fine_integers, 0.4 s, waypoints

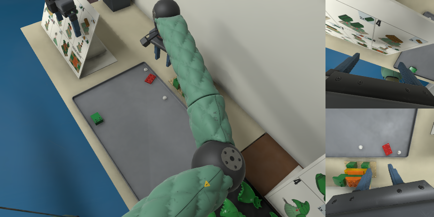R 870 157 914, 0 0 -100, -9 100 0, 46. L 671 466 996, 0 0 -100, 0 -100 0, 110. Camera 383 -284 1594, 41 35 -84, 71 -70 5
87036,15662,91376,1418,-31383,65,4634,67109,46562,99611,31400,1,-43,11000

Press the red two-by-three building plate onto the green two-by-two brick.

83181,19246,83302,4615,-31090,-74,4634,67072,46570,99629,31400,2,-43,11000
